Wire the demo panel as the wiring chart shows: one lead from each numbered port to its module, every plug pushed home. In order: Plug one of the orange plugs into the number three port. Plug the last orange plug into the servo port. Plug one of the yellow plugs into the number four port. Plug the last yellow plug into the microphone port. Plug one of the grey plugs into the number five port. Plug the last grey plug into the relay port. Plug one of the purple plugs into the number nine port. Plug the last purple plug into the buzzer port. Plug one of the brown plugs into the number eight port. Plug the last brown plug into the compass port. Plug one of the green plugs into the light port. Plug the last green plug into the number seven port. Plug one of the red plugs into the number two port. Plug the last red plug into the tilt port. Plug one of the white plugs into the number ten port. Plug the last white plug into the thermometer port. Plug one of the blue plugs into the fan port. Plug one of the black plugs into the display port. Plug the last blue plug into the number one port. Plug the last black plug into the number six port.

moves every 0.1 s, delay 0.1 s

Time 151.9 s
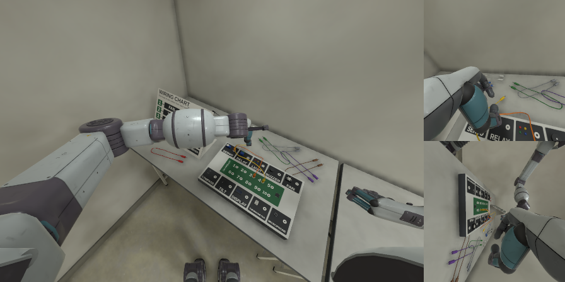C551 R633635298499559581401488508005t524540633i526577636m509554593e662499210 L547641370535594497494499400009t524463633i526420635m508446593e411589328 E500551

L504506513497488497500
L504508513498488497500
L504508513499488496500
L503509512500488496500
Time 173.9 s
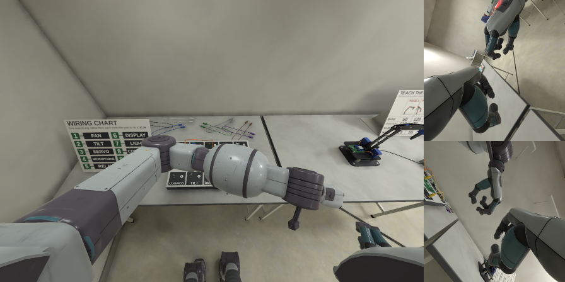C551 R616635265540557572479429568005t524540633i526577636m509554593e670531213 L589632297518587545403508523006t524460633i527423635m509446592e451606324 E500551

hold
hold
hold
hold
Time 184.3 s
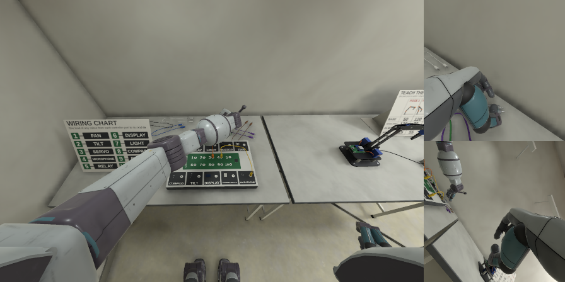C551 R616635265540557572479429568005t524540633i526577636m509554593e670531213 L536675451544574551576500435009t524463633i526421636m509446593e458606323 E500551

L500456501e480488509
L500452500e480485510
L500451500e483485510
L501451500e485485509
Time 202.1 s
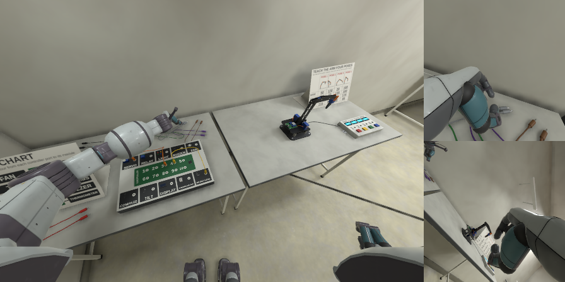C551 R616635265540557572479429568005t524540633i526577636m509554593e670531213 L440668433543576549576499435009t524463633i526421636m509446593e374606294 E500551

L500514500
L500504500501499501500
L500502499
hold
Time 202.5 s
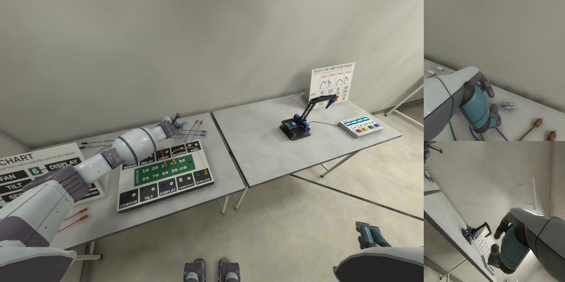C551 R616635265540557572479429568005t524540633i526577636m509554593e670531213 L440675433541574553579500439009t524463633i526421636m509446593e377611293 E500551

hold
hold
hold
L502504512500504500500
L504508523500508499500
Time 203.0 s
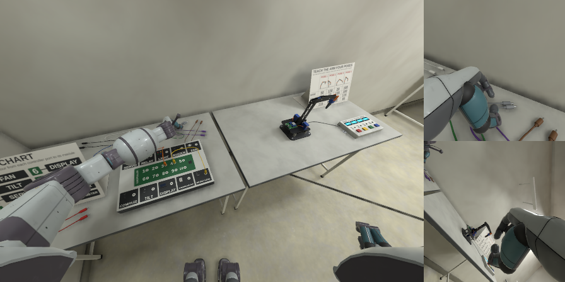C551 R616635265540557572479429568005t524540633i526577636m509554593e670531213 L440675433541574553579500439009t524463633i526421636m509446593e378611293 E500551

L505511525500508499500
L503513518500505500500
L502512510e510500508
L501511504
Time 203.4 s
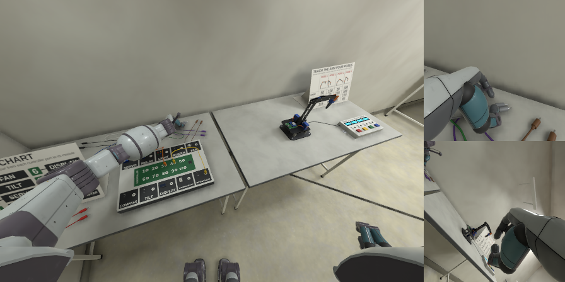C551 R616635265540557572479430568005t524540633i526577636m509554593e670531213 L442680441546574548573500431009t524463633i526421636m509446593e383611298 E500551

L503507503
L506505504
L507501507500500500500
L507501506
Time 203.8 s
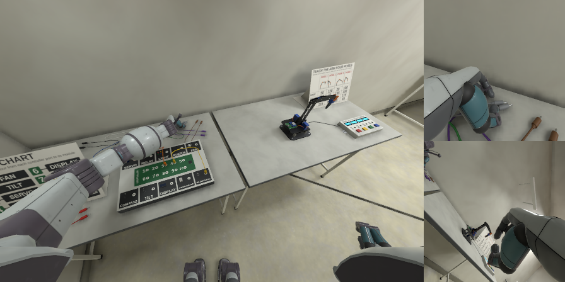C551 R616635265540557572479429568005t524540633i526577636m509554593e670531213 L444683443546574549573500431009t524463633i526421636m509446593e386612300 E500551

L505504504
L502506502
hold
L500504500t500500501
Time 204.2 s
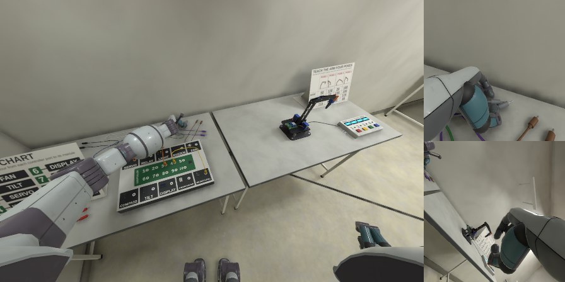C551 R616635266540557572479429568005t524540633i526577636m509554593e670531214 L445684445546574548573500431009t524462633i526421636m509446593e389612302 E500551

hold
hold
Lt499501502
Lt499502502
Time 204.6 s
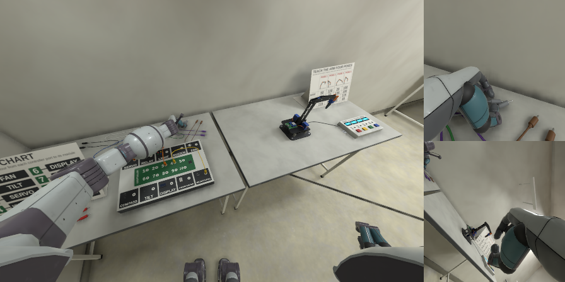C551 R616635265540557572479429568005t524540633i526577636m509554593e670531214 L446684445546574548573500431008t525462632i526421636m509446593e389612302 E500551

hold
hold
L500498502t498503502
L501495503
L501499504
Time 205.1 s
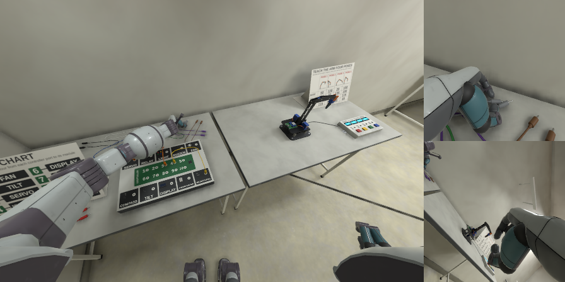C551 R616635265540557572479429568005t524540633i526577636m509554593e670531214 L446684445546574548573500431008t525462633i526421636m509446593e389612302 E500551

L501505503
L500506502
L500505501
Lt499500500
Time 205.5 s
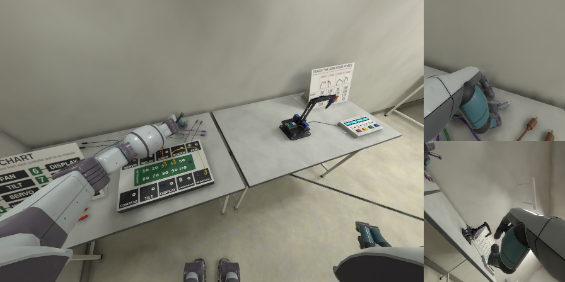C551 R616635266540557572479429568005t524540633i526577636m509554593e670531214 L446684446546574548573500431010t524464634i526421636m509446593e390612303 E500551

hold
hold
Lt499499501
hold
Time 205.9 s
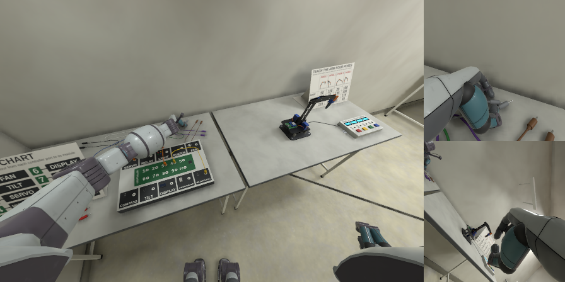C551 R616635265540557572479429568005t524540633i526577636m509554593e670531214 L446684446546574548573500431010t524464633i526421636m509446593e390612303 E500551

hold
Lt499501500i500504500
Li500505500
Li500505500
